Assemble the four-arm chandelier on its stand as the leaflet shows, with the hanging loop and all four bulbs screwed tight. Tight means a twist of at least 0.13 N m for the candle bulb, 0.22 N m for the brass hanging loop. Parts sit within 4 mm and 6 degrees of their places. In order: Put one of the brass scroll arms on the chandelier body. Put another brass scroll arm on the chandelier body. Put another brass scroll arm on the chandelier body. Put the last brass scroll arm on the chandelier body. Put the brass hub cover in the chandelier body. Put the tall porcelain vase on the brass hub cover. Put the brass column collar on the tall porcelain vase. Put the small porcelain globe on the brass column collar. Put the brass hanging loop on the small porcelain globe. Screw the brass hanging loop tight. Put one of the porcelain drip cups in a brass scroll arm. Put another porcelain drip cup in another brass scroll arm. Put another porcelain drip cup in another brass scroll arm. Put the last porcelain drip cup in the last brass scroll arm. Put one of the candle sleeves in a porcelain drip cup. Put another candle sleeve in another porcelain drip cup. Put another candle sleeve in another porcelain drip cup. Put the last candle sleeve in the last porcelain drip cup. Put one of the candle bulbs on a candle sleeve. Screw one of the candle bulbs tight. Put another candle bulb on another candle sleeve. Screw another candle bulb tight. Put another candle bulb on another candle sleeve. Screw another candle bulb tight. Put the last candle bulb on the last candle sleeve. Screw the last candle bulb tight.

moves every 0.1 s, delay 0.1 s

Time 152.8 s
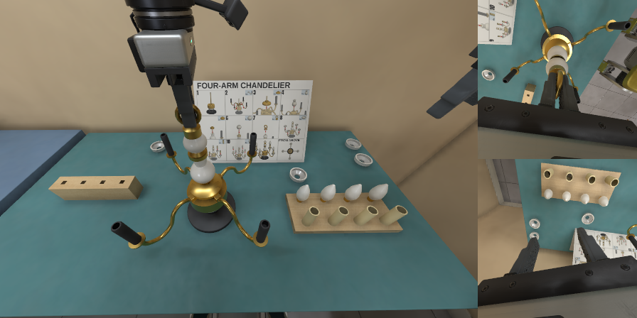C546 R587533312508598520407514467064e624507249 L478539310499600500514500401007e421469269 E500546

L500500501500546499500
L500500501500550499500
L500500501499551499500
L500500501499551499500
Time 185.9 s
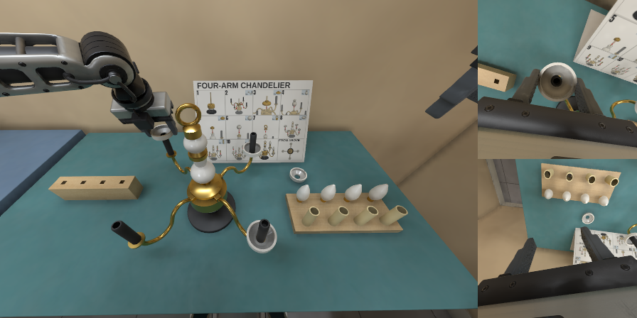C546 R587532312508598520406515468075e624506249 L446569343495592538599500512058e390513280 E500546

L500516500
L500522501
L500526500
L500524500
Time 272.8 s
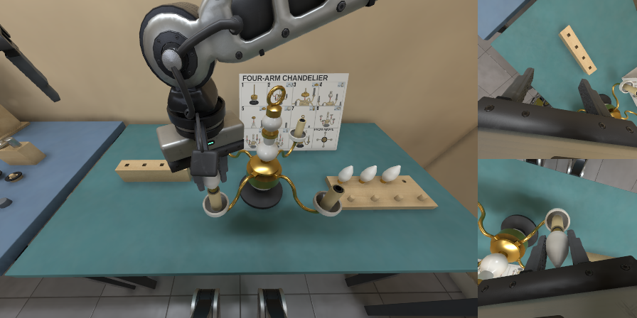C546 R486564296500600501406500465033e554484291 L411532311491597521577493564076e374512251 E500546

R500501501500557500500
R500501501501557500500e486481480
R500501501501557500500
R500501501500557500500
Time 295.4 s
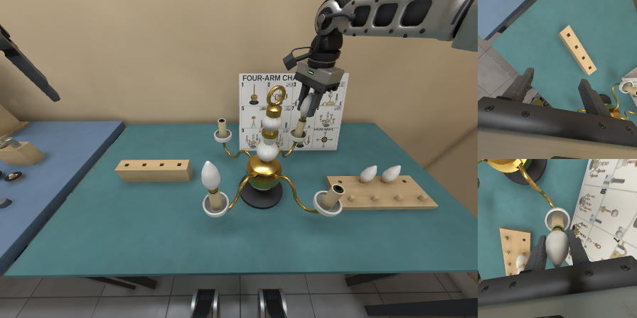C546 R550563361501600500469500595033e582503297 L411532311491597521577493564076e374512251 E500546

R499500500501557500500
R500500500501557500500e496491498
R500501501501553500500
R500500501501533500500
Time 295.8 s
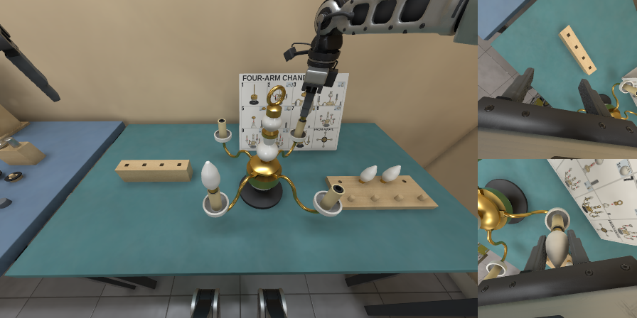C546 R550563361501600500553500585033e580500296 L411532311491597521577493564076e374512251 E500546

R500500501501512500500
hold
hold
R500500500500495500514
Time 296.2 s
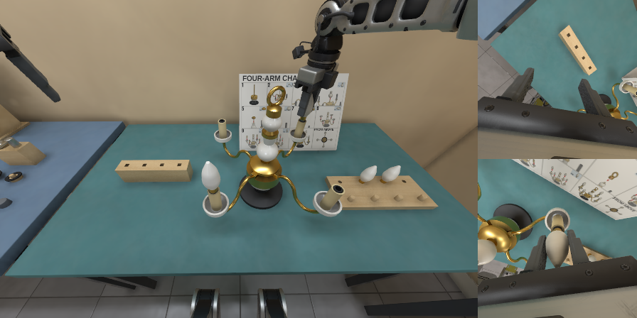C546 R550564361500600500576500565033e579499296 L411532311492597521577493564076e374512251 E500546

R500500500500488499512
R500500500500470499500
R499500500500452500500
R500501500500445500500
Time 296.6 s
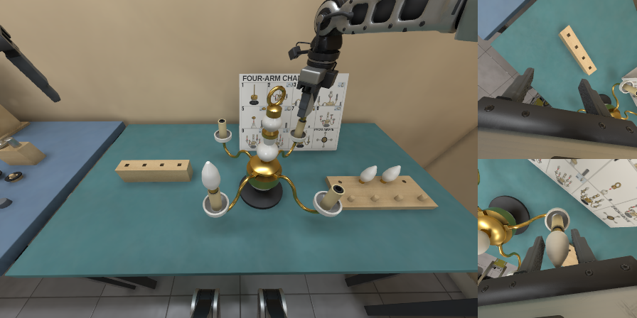C546 R550563361501600500558500581045e580500297 L411532311492597521577493564076e374512251 E500546

R501501500500444500500
R500500500500443500500
R500500500500443500500
R500500500500444500500e502503500
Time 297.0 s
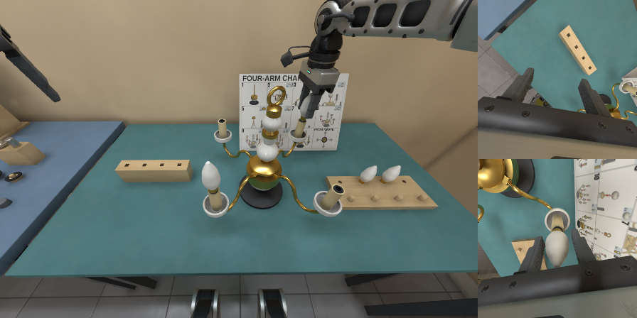C546 R550564361501600500477500597045e582503297 L411532311492597521577493564076e374512251 E500546

R500500500500444500500
R500500500500443500500
R500500500500443500500
R500500500500443500500
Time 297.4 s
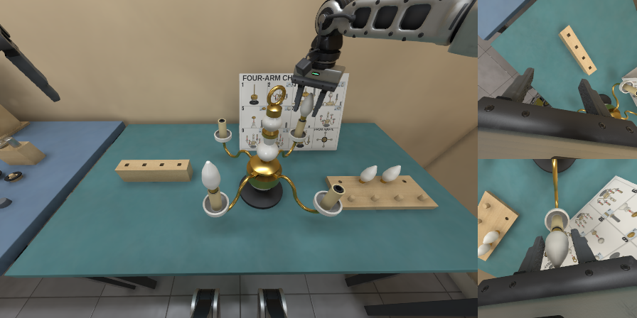C546 R550563361500600500411500545045e583505297 L411532311492597521577493564076e374512251 E500546

R500500500500444499500
R501500500500444500500
R500500500500443500500e502502500
R500501500500443500500
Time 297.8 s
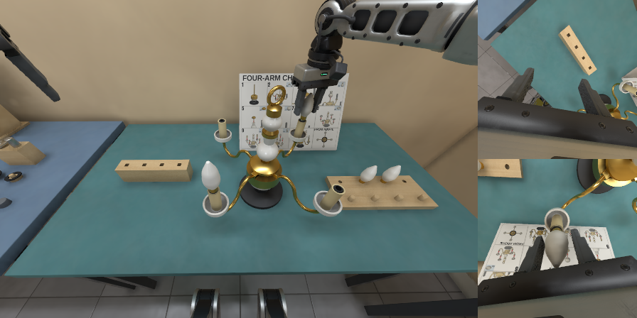C546 R550563361500600501408500462045e584508298 L411532311492597521577493564076e374512251 E500546

R500500500500443500500
R500500500500444500500
R500500500500448500460
R500500500500469500460
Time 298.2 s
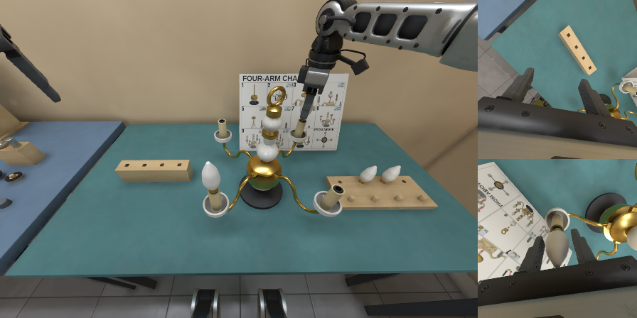C546 R550564361500600501469501405045e585510298 L411533311492597521577493564076e374512251 E500546

R500500500500497500466
R500500500500526500500
R500500500500547500500e498494499
R500500500500556500500
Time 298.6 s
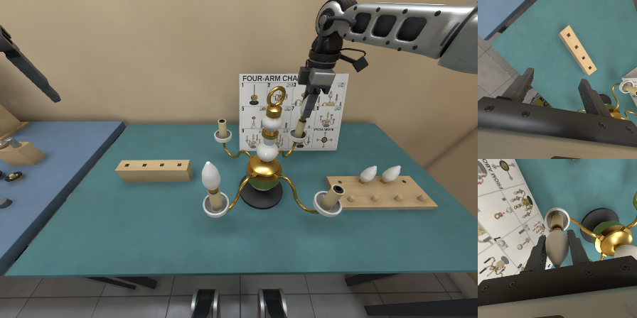C546 R550564361500600500479500402033e585511298 L411533311492597521577493564076e374512251 E500546

R500500500500557500500
R500500500500557500500
R500501500500557500500
R500501500500557500500e497493499
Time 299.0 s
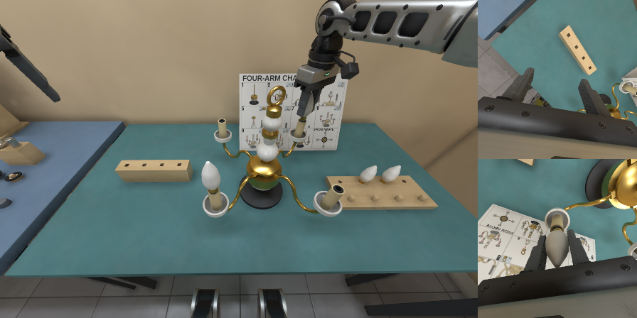C546 R550564361500600501412500452033e584508298 L411532311492597521577493564076e374512251 E500546

R499500500500557500500
R499500500501557500500
R499501500501557500500
R499501500500557501500
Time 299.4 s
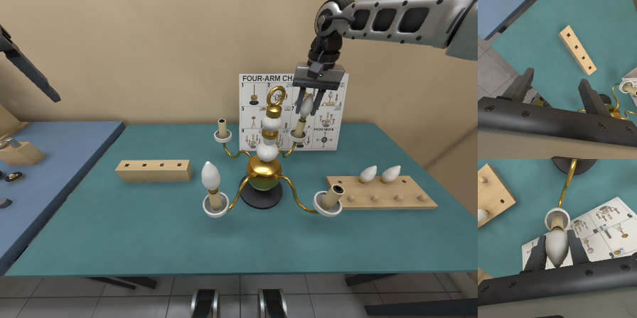C546 R550564361501600501407500537033e583506297 L411532311491597521577493564076e374512251 E500546

R499501500500557501500
R499501500500557500500
R499501500501557500500e496492498
R499501500501557500500
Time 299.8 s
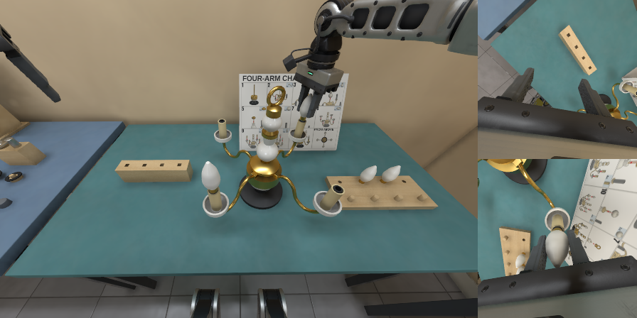C546 R550564361501600500468500595033e582504297 L411532311491597521577493564076e374512251 E500546

R499501500501558500500
R499501501501557500500
R499501501501553500500
R499501501501533500500
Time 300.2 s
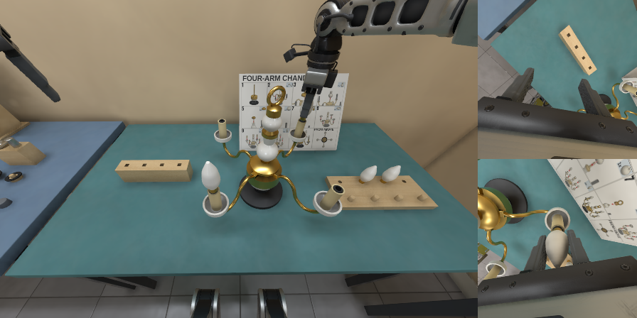C546 R550564361501600499552500585033e580501297 L411532311491597521577493564076e374512251 E500546

R499500501501511500500
hold
R500500500501500500500
hold
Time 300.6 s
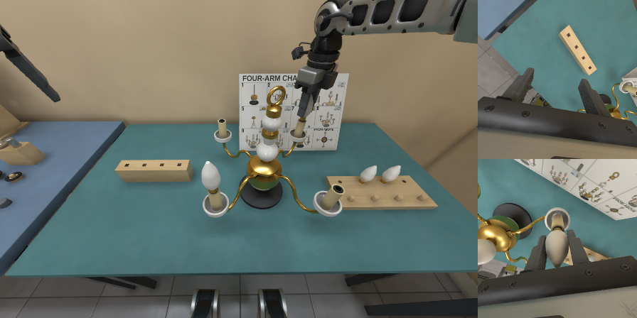C546 R550564361501600499575500566033e579500297 L411532311491597521577493564076e374512251 E500546

hold
R499500501500495500514
R499500501500488500512
R500501500501470499500
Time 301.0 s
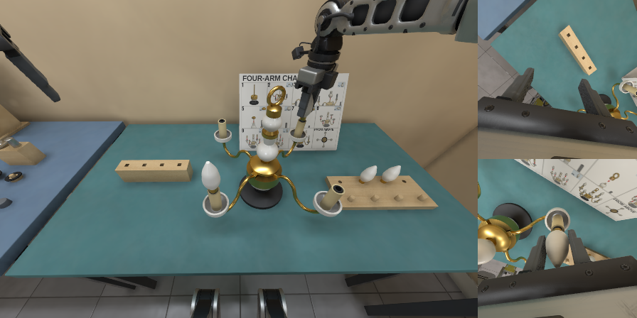C546 R550564361500600500573500568047e579500297 L411532311492597521577493564076e374512251 E500546

R501501500501452499500e503502500
R501500500500445500500
R500499500500444500500
R500500500500443500500
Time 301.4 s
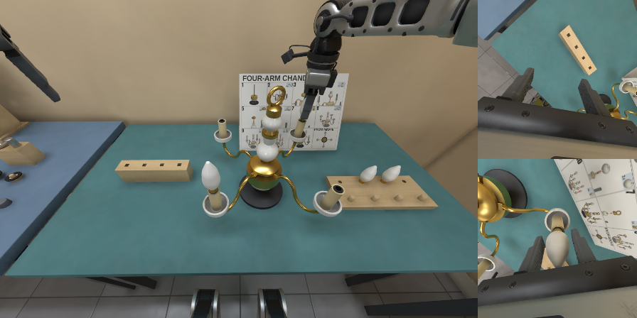C546 R550564361501600500519500598045e581502297 L411532311492597521577493564076e374512251 E500546

R500500500500443499500
R500500500500444500500
R500500500500444500500
R501501500500443500500e502503501
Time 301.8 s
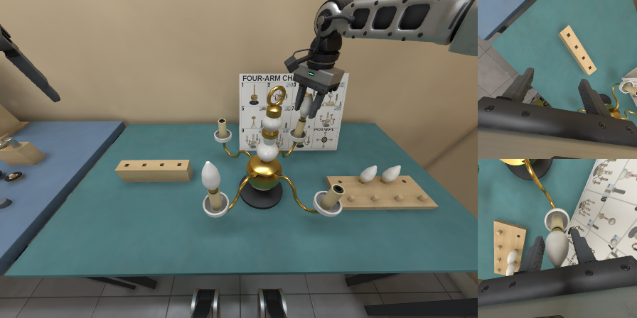C546 R550564361500600501438500578045e583505297 L411532311492597521577493564076e374512251 E500546

R500500500500443500500
R500499500500444500500
R500500500500444499500
R500501500500443500500
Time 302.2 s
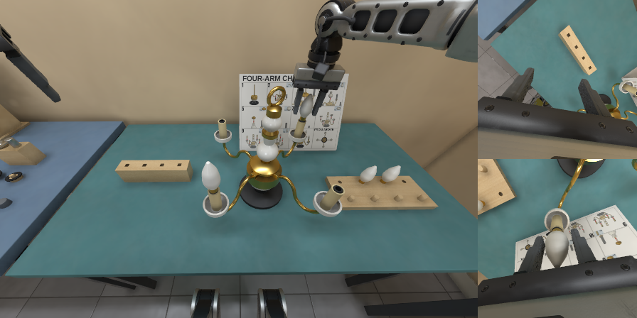C546 R550564361500600501400500504045e584507298 L411533311492597521577493564076e374512251 E500546

R500500500500443500500
R500500500500444500500
R500500500500443500500
R500500500500443500500e500502501
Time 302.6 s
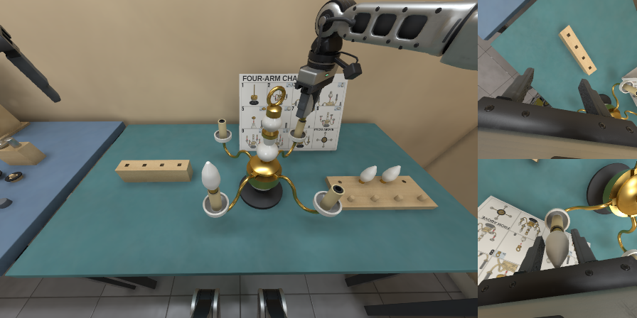C546 R550564361500600501432500426045e585510298 L411533311492597521577493564076e374512251 E500546

R500500500500448500460
R500500500500470500460
R500501500500497500463
R500501500500525500500
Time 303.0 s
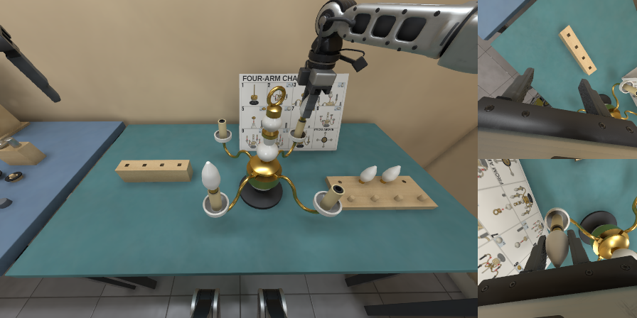C546 R550564361500600500496500400033e585511298 L411533311492597521577493564076e374512251 E500546

R500501500500547500500
R500501500500556500500
R500501500500557500500
R500501500500557500500e498493498
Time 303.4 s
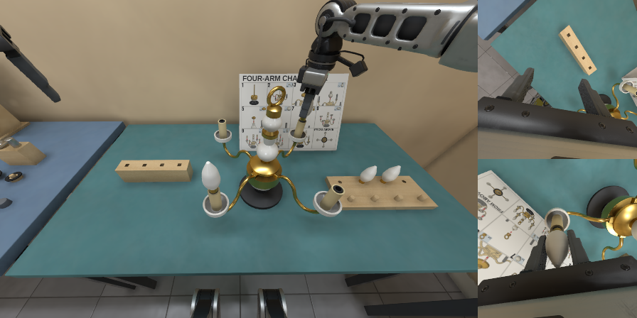C546 R550564362500600501441500419033e585510298 L411533311492597521577493564076e374512251 E500546

R500501500500557500500
R500501500500557500500
R500501499500557500500
R500501499500557500500
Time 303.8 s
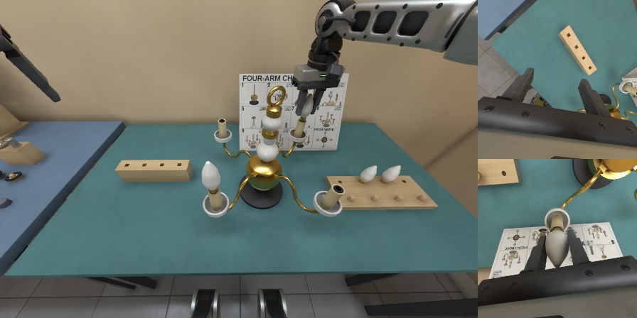C546 R550564362500600501400500493033e584507298 L411532311492597521577493564076e374512251 E500546

R499501500500557500500
R499501500500557500500e495492499
R499501500500557500500
R499501500500557500500
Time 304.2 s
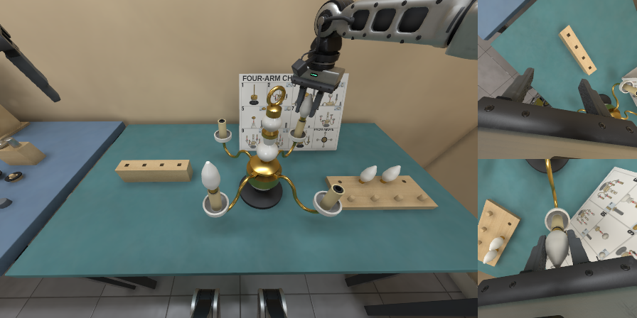C546 R550564362501600500431500572033e582505297 L411532311491597521577493564076e374512251 E500546

R499501500501557500500
R499501500501557500500
R499501500501557500500
R499501500501557500500
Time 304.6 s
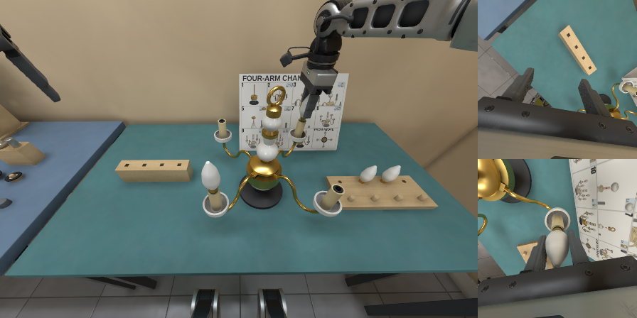C546 R550564361501600500511500599033e581502297 L411532311491597521577493564076e374512251 E500546

R499501500501553500500
R499501500501533500500
Re498496499
hold
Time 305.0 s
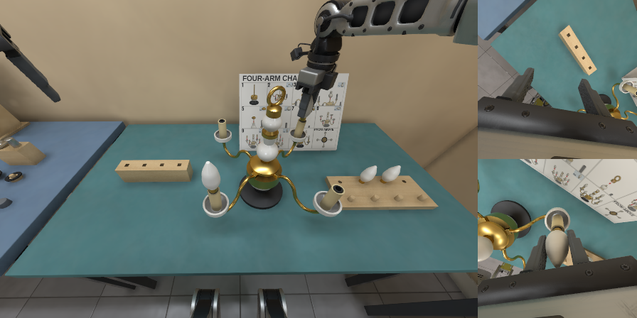C546 R550564361501600500573500568033e580501297 L411532311492597521577493564076e374512251 E500546

R499501500500500500500
hold
hold
R499501500500495500514
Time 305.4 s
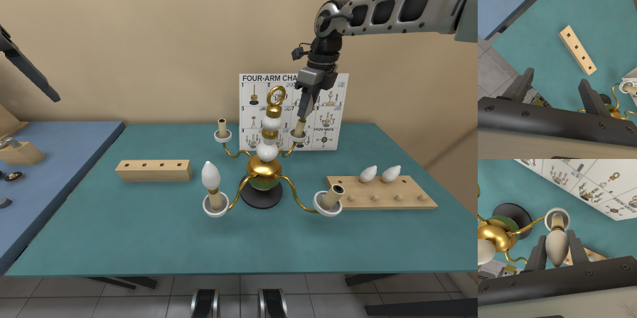C546 R550564361500600500575500566033e579500297 L411532311492597521577493564076e374512251 E500546

R499501500500487500512
R500500500501469500500
R501500500501452500500
R501500500500445499500
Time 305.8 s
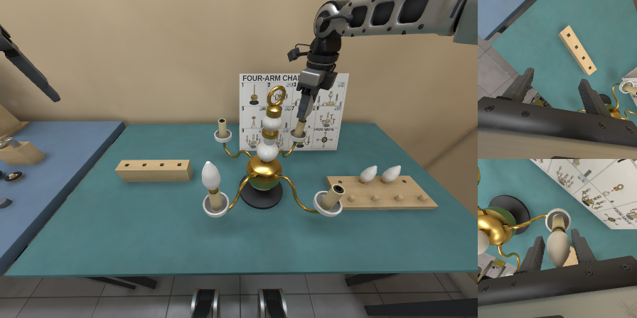C546 R550564361500600500557500582045e580501297 L411532311492597521577493564076e374512251 E500546

R500500501500444499500
R500500501500444500500
R501500500500444500500
R500500500500444500500e502502500
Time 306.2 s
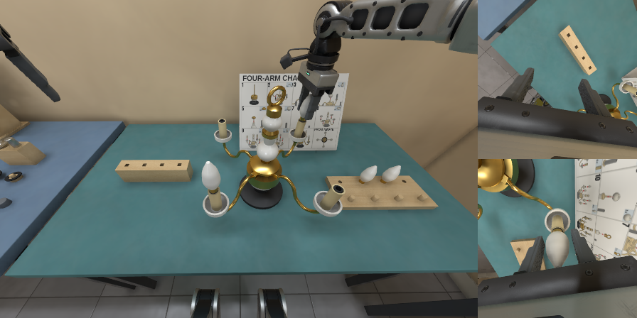C546 R550564361501600500476500597045e582504297 L411532311492597521577493564076e374512251 E500546

R499500500500443500500
R499500500500443500500
R501500500500444499500
R501500500500444500500
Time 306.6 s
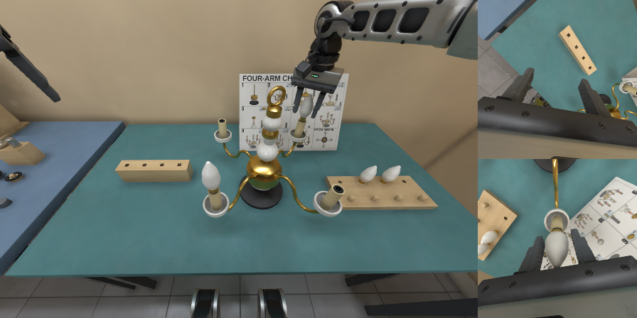C546 R550565361500600501410500544045e583506297 L411532311492597521577493564076e374512251 E500546

R500500500500443500500
R500500500500443500500
R500500500500444500500
R500500500500444500500
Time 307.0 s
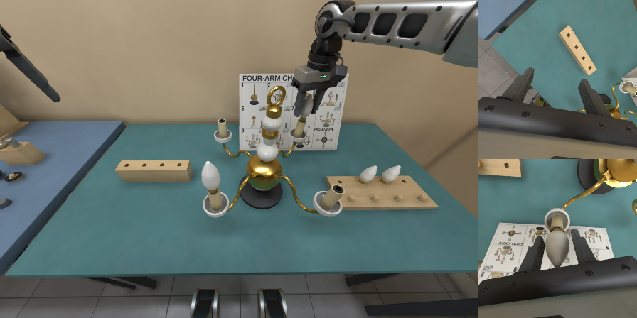C546 R550564361500600501408500460045e584509298 L411532311492597521577493564076e374512251 E500546

R500500500500443500500e500501500
R500501500500443499500
R500500500500444499500
R500500500500444500500
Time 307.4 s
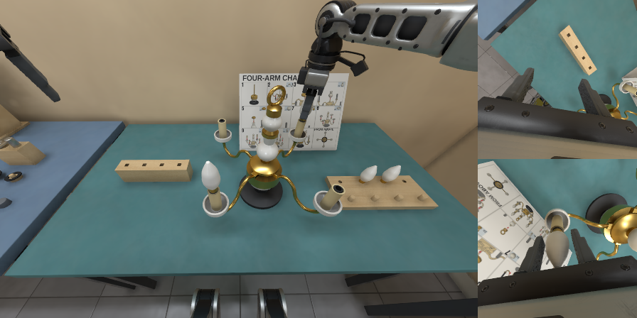C546 R550564361500600501470501404045e585510298 L411532311492598521577493564076e374512251 E500546

R500500500500444500500
R500500500500443500500
R500500500499443500500
R501500500499444500500
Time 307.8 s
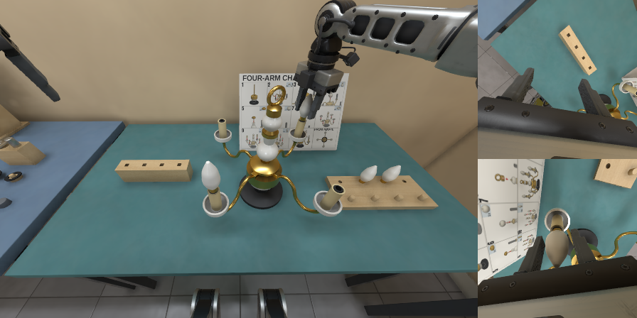C546 R550564361500600501553501415045e585512298 L411532311492597521577493564076e374512251 E500546

R500500500500444500500e499499501
R500500500500443500500
R499500500500447500460
R500501500500470500460
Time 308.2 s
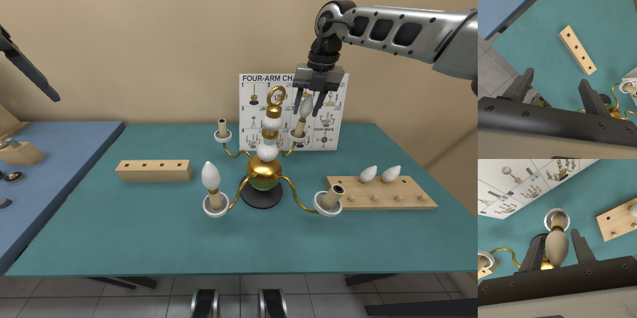C546 R550564361500600500599500486045e585513299 L411532311492597521577493564076e374512251 E500546

R500500500500497500460
R500500500500525500490
R500500500500547500490
R500500500500556500490
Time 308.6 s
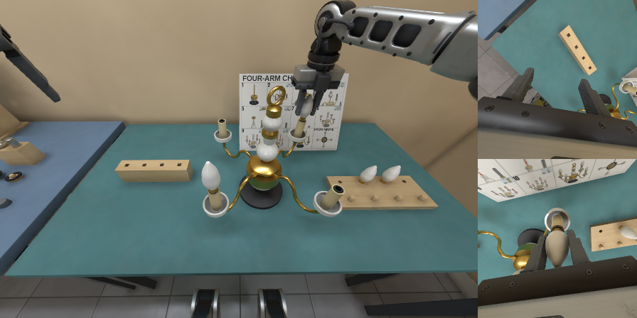C546 R550564361500600500600500495033e585514299 L411532311492597521577493564076e374512251 E500546

R500500500500557500500
R500500500500557500500
R500500500500557500500e499494499
R500500500500557500500
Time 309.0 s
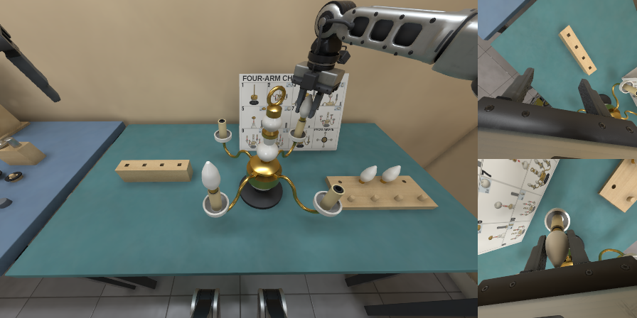C546 R550565361500600500562500421033e585513299 L411532311492597521577493564076e374512251 E500546

R500500500500557500500
R500500500500557500500
R500500500500558500500
R500500500500558500500e499494498
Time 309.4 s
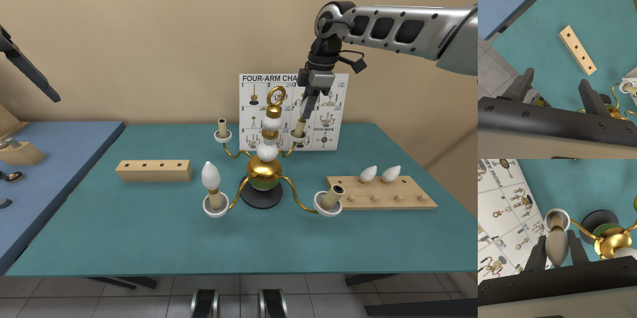C546 R550565361500600500480500402033e585511298 L411532311492597521577493564076e374512251 E500546

R500500500500557500500
R500500500500557500500
R500501500500557500500
R500500500500557500500
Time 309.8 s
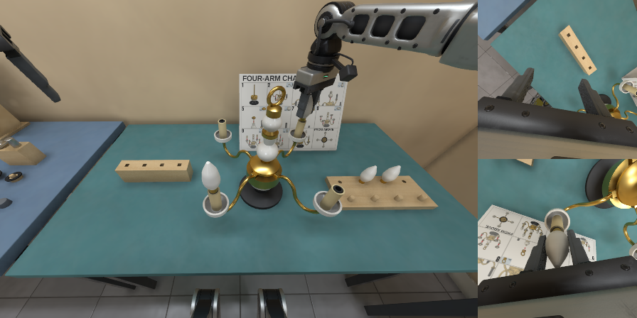C546 R550565362500600500412500453033e584509298 L411533311492597521577493564076e374512251 E500546

R500500500500557500500e497492498
R500501500501558500500
R500501499501555500490
R500500500500535500490
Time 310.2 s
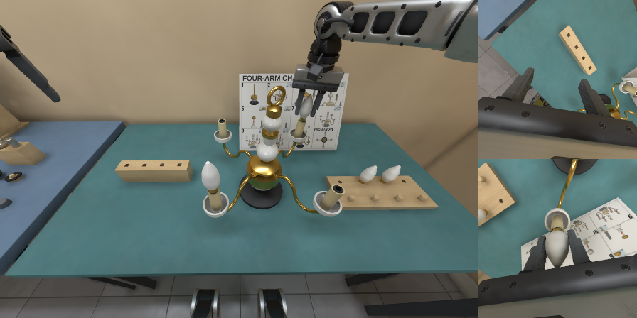C546 R550565362501600501407500536034e583506297 L411532311492597521577493564076e374512251 E500546

R500500500499513500490
hold
hold
hold
hold
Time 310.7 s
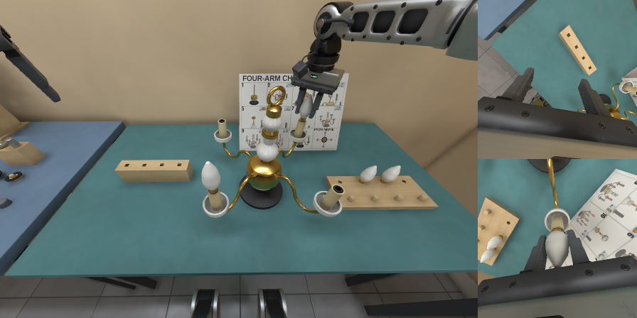C546 R550565361501600500421500562033e583506297 L411532311492597521577493564076e374512251 E500546

R500500500500501500521
hold
R500500500500501500500
hold
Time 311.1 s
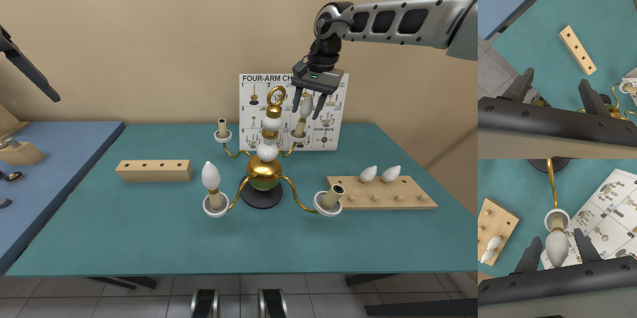C546 R550565361501600501422500562054e583506297 L411532311492597521577493564076e374512251 E500546

hold
hold
R500489500
R500477500
R499467500
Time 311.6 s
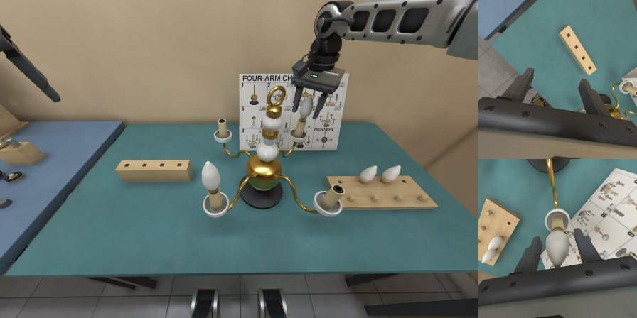C546 R550563361501600500422500563054e583505297 L411532311491597521577493564076e374512251 E500546

R501464499500499500511
R512466496500495500500
R525472491500490500500
R540484486500485500500
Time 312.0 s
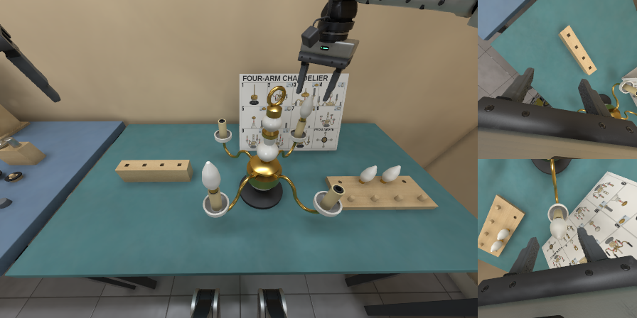C546 R552548361501600501420500560065e582500295 L411533311492598521577493564076e374512251 E500546

R550496482500480500500
R554503480499478500500
R553507479499478500500e537507473
R552512480500479500500e534509473
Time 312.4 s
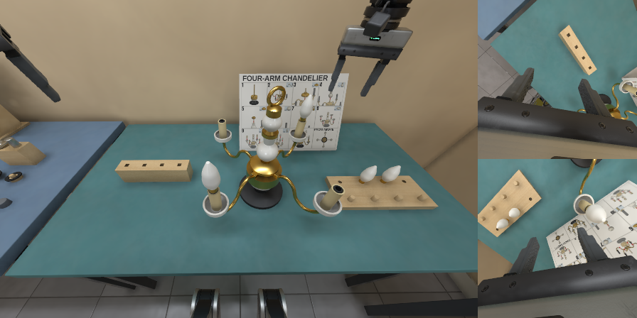C546 R572545353500600501407500536065e597500286 L411532311492597521577493564076e374512251 E500546

R552517481500479500500
R549524482499480500500
R546529482499481500500
R543535484500483499500
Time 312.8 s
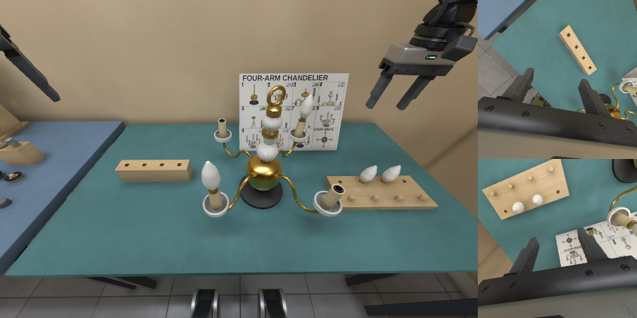C546 R595552345500600500400500504065e612506275 L411532311492598521577493564076e374512251 E500546

R540540485500484499500
R536543487500485500500
R532545488500487500500
R528545489500489500500e508514489
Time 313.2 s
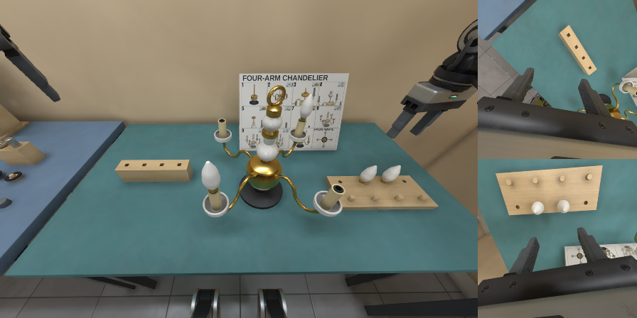C546 R613569338500600500402500479065e620515266 L411532311492597521577493564076e374512251 E500546

R525541491500490500500
R518530493500493500500
R512520495500496500500
R506510498
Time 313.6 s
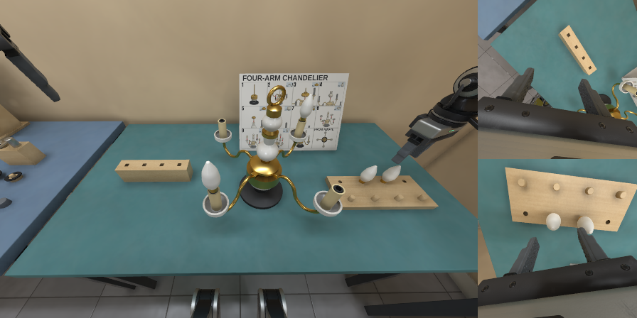C546 R623587334500600500406500465065e623521263 L411532311492597521577493564076e374512251 E500546

hold
hold
hold
R499499500500499500500
R499501500500499500487
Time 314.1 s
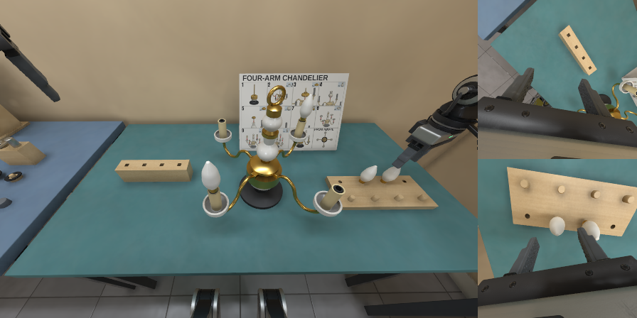C546 R625589333500600500407500464065e623522262 L411532311492597521577493564076e374512251 E500546

R500508500
R500515501
R500522501500500499500
R500526501
